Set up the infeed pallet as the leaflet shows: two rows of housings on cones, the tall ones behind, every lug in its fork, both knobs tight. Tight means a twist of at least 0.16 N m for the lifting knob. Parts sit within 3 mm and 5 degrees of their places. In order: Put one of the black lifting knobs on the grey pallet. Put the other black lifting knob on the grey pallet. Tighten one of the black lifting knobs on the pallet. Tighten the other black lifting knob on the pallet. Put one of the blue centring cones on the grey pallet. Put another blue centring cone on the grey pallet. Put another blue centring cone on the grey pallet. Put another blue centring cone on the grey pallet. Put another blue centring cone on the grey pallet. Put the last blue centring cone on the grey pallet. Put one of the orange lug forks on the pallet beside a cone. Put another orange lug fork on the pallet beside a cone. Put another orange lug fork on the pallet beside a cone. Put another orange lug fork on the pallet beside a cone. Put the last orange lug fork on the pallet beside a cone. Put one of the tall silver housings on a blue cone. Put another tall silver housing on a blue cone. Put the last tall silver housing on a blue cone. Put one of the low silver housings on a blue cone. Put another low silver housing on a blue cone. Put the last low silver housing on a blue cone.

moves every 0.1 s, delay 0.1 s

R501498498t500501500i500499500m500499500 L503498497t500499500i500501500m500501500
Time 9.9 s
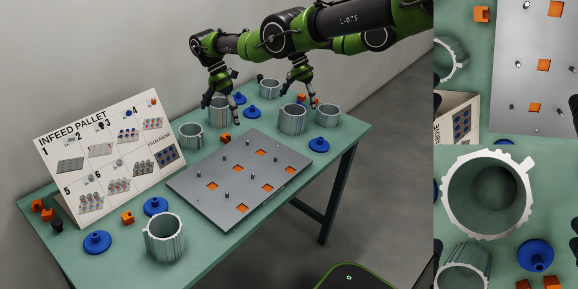C539 R578685555500600500429500571126t500425646i512574647m488574647e624598510 L500664498500600500571500430126t500575645i512426647m488426647e539576448

R499497500500499501500t500509500i500491500m500491500 L499499495500498501500t500491500i500509500m500509500
R497495503501498503500t500512500i500488500m500488500 L492500492500494504500t500488500i500512500m500512500
R491490508503496508500t500511500i500489500m500489500 L479502486500487509500t500489500i500511500m500511500
R485485513505494513500t500510499i500490499m500490499 L464505478500478514500t500489500i500511500m500511500
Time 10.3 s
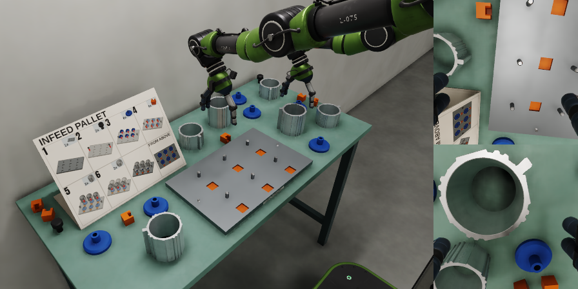C539 R578684556498600500428499570111t500435646i512563647m488563647e624598510 L498664497498600500573501432112t500565646i512436647m488436647e539575448

R480478518507490518500t500511500i500489500m500489500 L450507468499468519500t500489500i500511500m500511500
R477471521509487521500t500511500i500489500m500489500 L440507458499460522500t500489500i500511500m500511500
R476465523510485523500t500512500i500488500m500488500 L437506450499454523500t500489500i500511500m500511500
R479460522511483523500t500511500i500489500m500489500 L438504445500451523500t500489500i500511500m500511500
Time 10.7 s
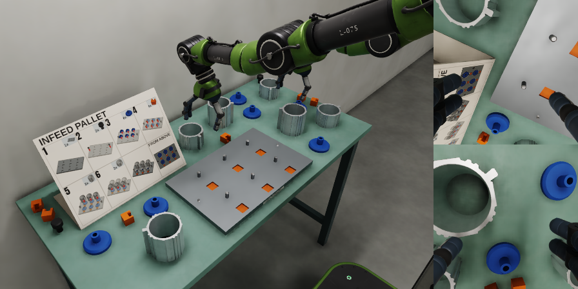C539 R571677562479598506423480561086t500448646i512551647m488551647e627602508 L482667488479598494590517460087t500552646i512449647m488449647e537583441

R482457519513482523500t500511500i500489500m500489500 L444503441500450522500t500489500i500511500m500511500
R486455516514481522500t500501500i500499500m500499500 L450501438501449521500t500494500i500505500m500505500
R491453512515479521500t500511499i500492499m500492499 L457500436502448519500t500491499i500507499m500507499
R495452509516478519500t500504500i500496500m500496500 L463499435503447518500t500497500i500504500m500504500
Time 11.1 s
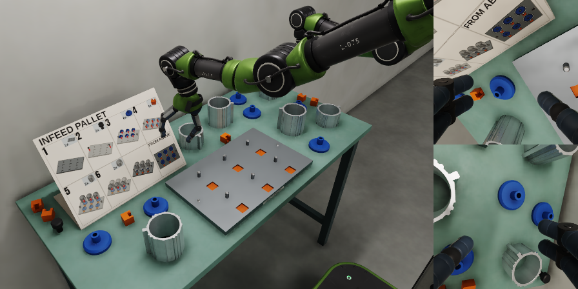C539 R564664568454588512422453541067t500457646i512541647m488541647e633607504 L463668470464591478591539512065t500541646i512459647m488459647e535590430

R500451504517477518500t500505500i500495500m500495500 L470499435504447516500t500491498i500508499m500508499
R504452500518476516500t500511498i500491499m500491499 L476499435505447515500t500479495i500517497m500517497
R510453496519476515500t500501500i500499500m500499500 L481498436506447513500t500494500i500504500m500504500
R514455493520475513500t500498500 L486498437508447512500t500507502i500496501m500496501
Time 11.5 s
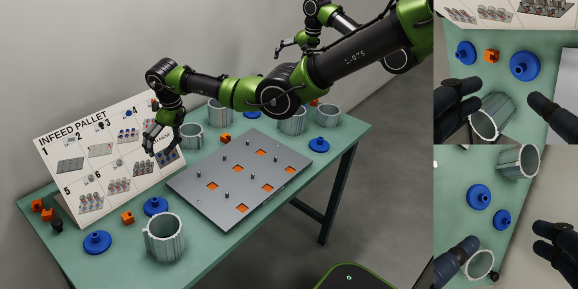C539 R563648570435575513426434511048t500468645i512533646m488533646e640612500 L453668449467586461562551560037t500526643i512472645m488472645e535597419

R519459489521474510500 L491498440510447511500
R523462485521474508500 L495499443511447510500t500508501
R527467482522474505500 L499498447513447509500
R530472479522474503500 L501498450514447509500
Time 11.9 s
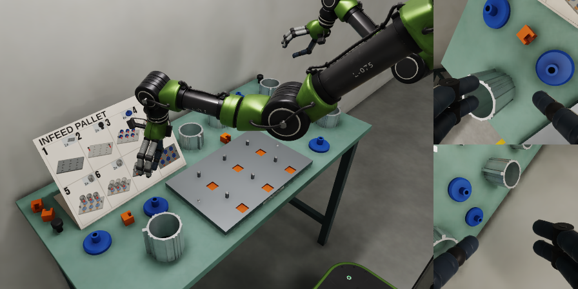C539 R568635566424564509436428475055t500463645i512536647m488536647e647617494 L450667430482587455512547587055t500537646i512465647m488465647e537604408

R533478478522474501500 L502497454516448508500
R536484476522474498500 L503496457518449508500
R539490475522474495500 L503494461520449507500
R542496474521474493500 L504492464522450507500
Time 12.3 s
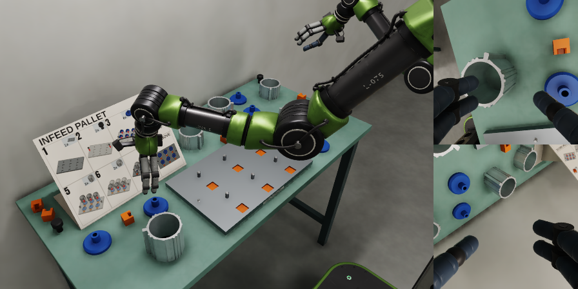C539 R578628559422563502448438442055t500463645i512536647m488536647e655621486 L450667416498594466457530585056t500537646i512465647m488465647e542609399

R542502475520475491500 L503490468522453507500
R540507477517477490500 L502489473522458507500
R534509482514481491500 L501489479518466506500
R525508487510486493500 L501491485514475505500
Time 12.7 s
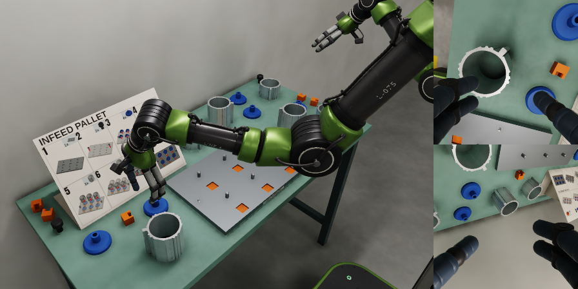C539 R591629551429570496462457418055t500463645i512536647m488536647e663624476 L451664406502599490419508557056t500537646i512465647m488465647e549614391

R516506492506492495500 L501493491509484503500
hold
hold
R503501499500499500500
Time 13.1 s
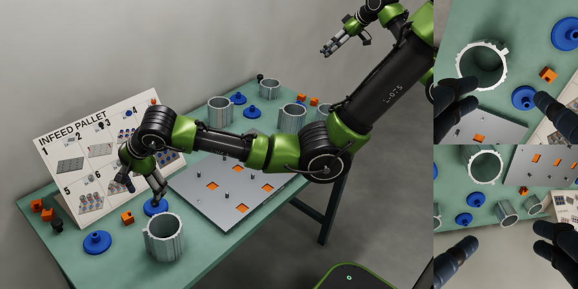C539 R596631549434574494468465412055t500463645i512536647m488536647e666625471 L451662403500600500409500542056t500537646i512465647m488465647e552616388

hold
hold
hold
R501499500
hold
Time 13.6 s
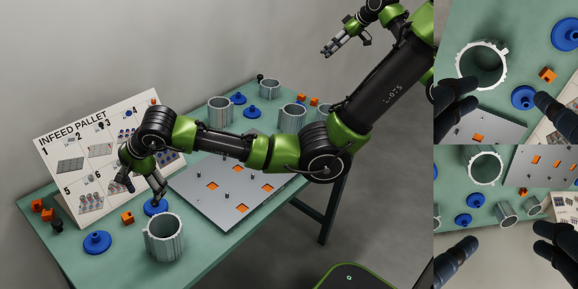C539 R596631549433574494469465412055t500463645i512536647m488536647e666625471 L451662403500600500409500542056t500537646i512465647m488465647e552616388

L502498500
hold
hold
hold
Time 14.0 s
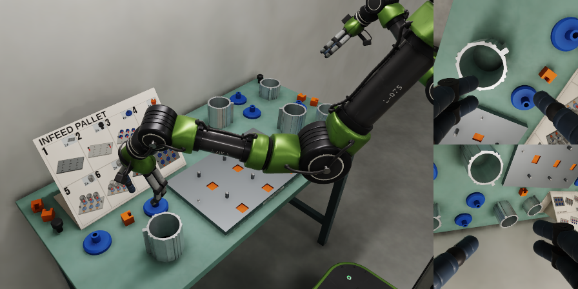C539 R596631549433574494469465412055t500463645i512536647m488536647e666625471 L451662403500600500409500542056t500537646i512465647m488465647e553616388

B501500500
B506503500
B514508501
B523514502
B532519503
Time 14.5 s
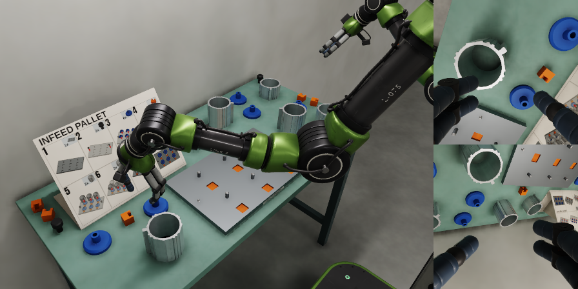C539 R594631549433574494469464412055t500463645i512536647m488536647e663625472 L449661404499600500409499542056t500537646i512465647m488465647e550616389

B540524504
B547527504
B551529504
B553531504
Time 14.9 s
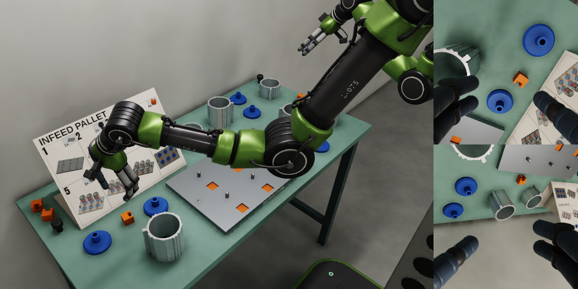C539 R573631554433574493470465412055t500463645i512536647m488536647e644625477 L430662407500600500409500541056t500537646i512465647m488465647e531616393

L502499499 B554531505
B553531505
B551529504
B547527503
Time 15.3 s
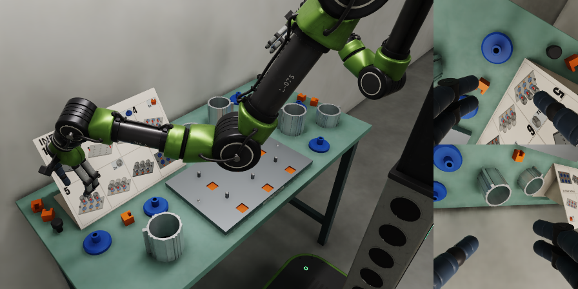C539 R545631560434574492471465411055t500463645i512536647m488536647e617625484 L403662411500600500408500540056t500537646i512465647m488465647e506616398

B541524504
B534520503
B526515502
B517510501
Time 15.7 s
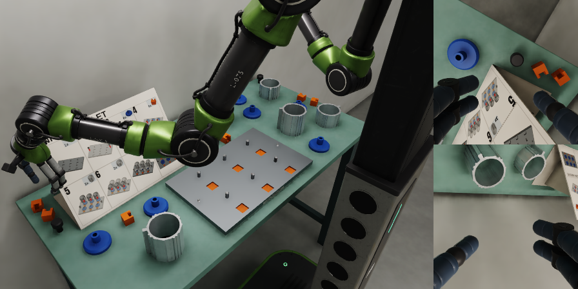C539 R523631564434575491472465411055t500463645i512536647m488536647e596625488 L383663413500600500408500539056t500537646i512465647m488465647e486616402

hold
hold
hold
hold
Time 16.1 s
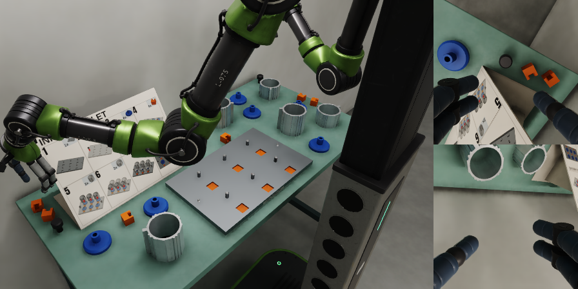C539 R518631565434575491472465411055t500463645i512536647m488536647e591625489 L378662414500600500408500539056t500537646i512465647m488465647e481617403

hold
hold
hold
hold
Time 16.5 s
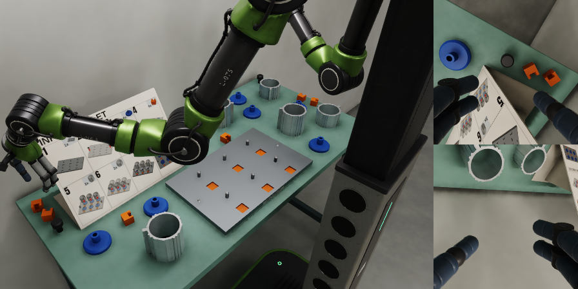C539 R519631565434574491472465411055t500463645i512536647m488536647e591625490 L379662414500600500408500539056t500537646i512465647m488465647e481616403

hold
hold
hold
hold
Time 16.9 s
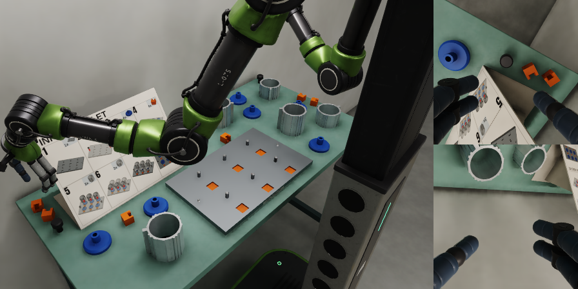C539 R518631565434574491472465411055t500463645i512536647m488536647e591625490 L379662414500600500408500539056t500537646i512465647m488465647e481616403

hold
R503503505501500499500 L500504500
R506507512502500498500 L501511500
R512515525503501495500 L501523501
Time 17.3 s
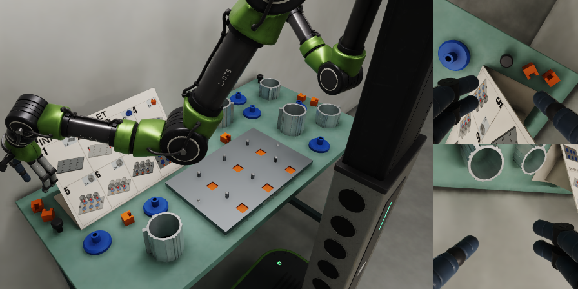C539 R518631565434575491472465411055t500463645i512536647m488536647e591625490 L378663414500600500408500539056t500537646i512465647m488465647e481616403

R517522538505501492500 L501534502
R522529552507501489500 L500542504
R525533562508501487500 L500544504
R528536568509501486500 L500537503
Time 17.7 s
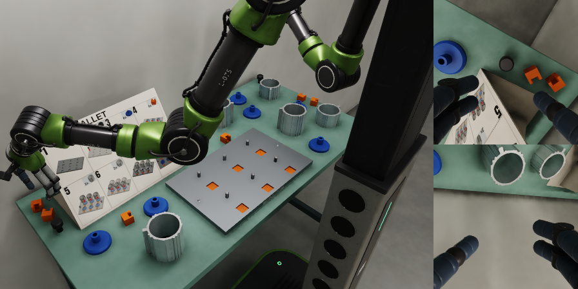C539 R523638575439579495469471410055t500463645i512536647m488536647e589624494 L378672414500600500408500539056t500537646i512465647m488465647e481616403

R529537571509502486500 L501528501
R530537571510502485500 L501516500
R530537571510502485500
R530538570510502485500
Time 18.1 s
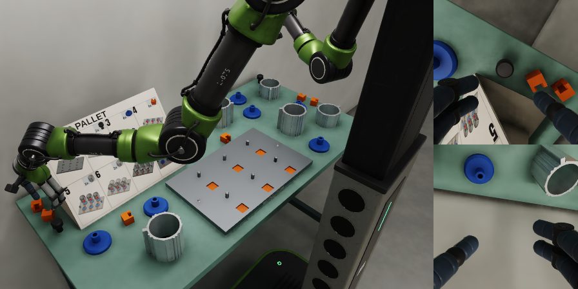C539 R531650597452588503465484408055t500463645i512536647m488536647e586622504 L378682415500600500408500539056t500537646i512465647m488465647e480616403

R529539570510502485500
R529541569510502485500
R527543567510501485500
R526543561510501486500
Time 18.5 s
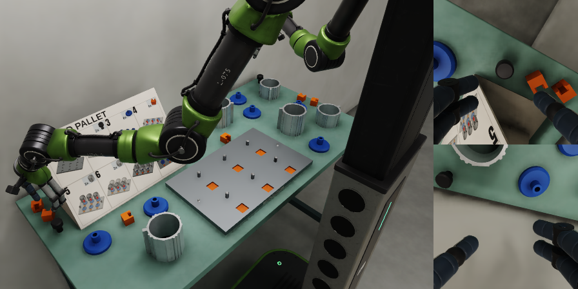C539 R540662620467593513462499408055t500463645i512536647m488536647e583618516 L378683415500600500408500539056t500537646i512465647m488465647e480616403

R523542554509501487500
R519538544508501489500
R514532534507501491500
R509523523
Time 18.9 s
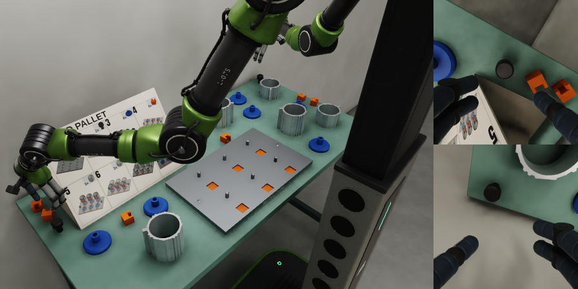C539 R548676639481596521461513409055t500463645i512536647m488536647e580611529 L378683415500600500408500539056t500537646i512465647m488465647e480616403

R506515514503500496500
R503508507502500498500
R502503502 L501499499
hold
